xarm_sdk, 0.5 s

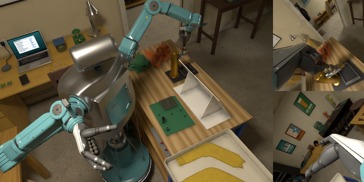R 409 -358 641, 93 37 0, 35 -89 -29, 96, tips 15 -12 123, 21 106 124, 4 106 125. L 245 672 323, 0 0 -100, 86 -51 0, 18, tips 16 -31 123, 24 -64 125, 6 -65 125. Base. Camera 695 -556 1223, -42 54 -73, 85 51 -11
right.set_servo_cartesian([408.8, -357.9, 641.2, -89.7, -73.0, -68.7])
right.set_gripper_position(850)
right.move_thumb(15.0, -11.9, 123.1)
right.move_index(21.2, 105.6, 124.3)
right.move_middle(4.0, 106.2, 125.3)
left.set_servo_cartesian([245.0, 672.0, 322.9, 180.0, 0.1, 59.5])
left.set_gripper_position(163)
left.move_thumb(16.1, -30.9, 123.4)
left.move_index(23.6, -63.8, 124.5)
left.move_middle(6.2, -64.8, 124.7)
base.move(0.0, 0.0, 0.0)

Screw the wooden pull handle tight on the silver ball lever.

right.set_servo_cartesian([408.3, -357.4, 641.4, -89.6, -73.1, -68.7])
left.set_servo_cartesian([243.3, 671.6, 322.9, 179.9, 0.1, -1.2])
left.set_gripper_position(28)
left.move_thumb(17.1, -49.3, 117.2)
left.move_index(22.4, -56.1, 122.2)
left.move_middle(5.6, -55.3, 121.6)
base.move(-0.1, -0.1, 0.0)
